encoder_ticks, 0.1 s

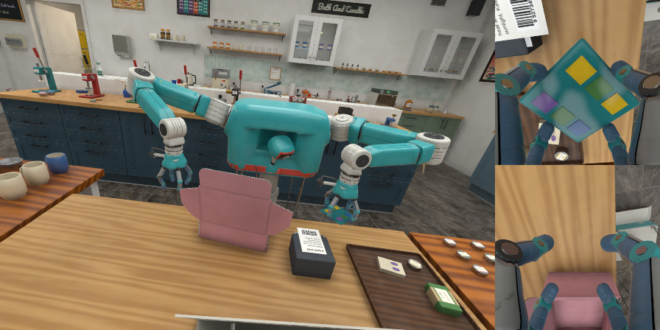R joints 105 98 -115 136 -85 67 106, 310 -369 957, 0 0 -100, -59 81 1, 66, tips 0 -40 123, 39 0 123, 0 40 123, -40 0 123. L joints 73 67 -71 131 -93 84 -63, 348 232 940, 1 0 -100, -79 -61 -1, 85, tips 0 51 124, 48 0 123, 0 -47 123, -51 0 123. Torso joints 445. Base. Camera 1020 -95 1387, -91 -2 -41, -6 99 9
3247,3163,741,3591,1076,2807,3255,66,0,-40,123,39,0,123,0,40,123,-40,0,123,2883,2814,1238,3533,993,3007,1326,85,0,51,124,48,0,123,0,-47,123,-51,0,123,445,0,0,2048

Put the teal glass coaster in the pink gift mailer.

3246,3162,741,3590,1076,2807,3254,66,0,-39,123,39,0,123,0,39,123,-39,0,123,2883,2814,1239,3531,995,3007,1325,70,0,42,124,33,0,122,0,-33,122,-35,0,123,445,0,0,2046
